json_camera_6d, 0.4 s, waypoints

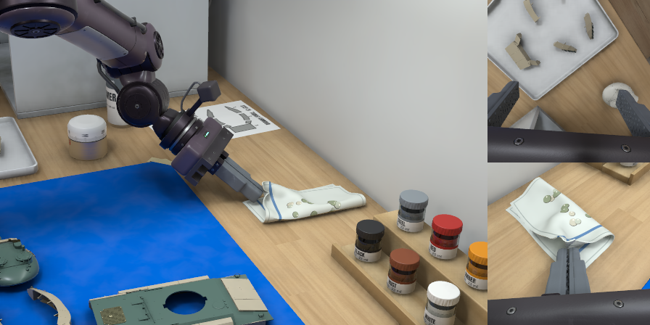R 14 42 1177, 77 63 8, -26 42 -87, 1. L -512 -205 1247, -3 89 45, -94 -18 29, 110. Camera 581, 3 -89 -45
{"right": {"position": [0.014, 0.042, 1.177], "rotation": [0.582, -0.649, -0.490, -0.258, 0.424, -0.868], "gripper": 0.001}, "left": {"position": [-0.512, -0.205, 1.247], "rotation": [-0.338, 0.409, -0.847, -0.940, -0.179, 0.289], "gripper": 0.110}}

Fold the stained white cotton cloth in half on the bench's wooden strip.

{"right": {"position": [0.015, 0.042, 1.177], "rotation": [0.582, -0.648, -0.490, -0.258, 0.425, -0.868], "gripper": 0.000}, "left": {"position": [-0.511, -0.205, 1.247], "rotation": [-0.339, 0.409, -0.848, -0.940, -0.179, 0.289], "gripper": 0.110}}
